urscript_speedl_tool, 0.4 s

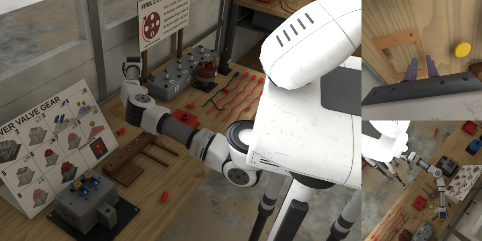R -154 924 1171, 0 100 0, 77 0 -64, 24. Base. Camera 957, 3 64 76, 100 -5 0

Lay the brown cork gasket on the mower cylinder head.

speedl(in_tool([0.002, 0.001, 0.049, 0.00, 0.00, 0.00]), a=5)
rq_move(200)
set_base([0.000, 0.000, 0.000])
